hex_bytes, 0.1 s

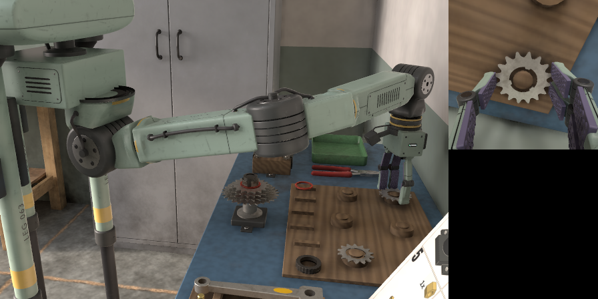R 386 431 936, 0 100 0, -11 0 99, 67. Base. Camera 459, 0 34 94, 100 0 0

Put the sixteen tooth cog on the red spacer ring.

7F47FE7C0800800800877800800800
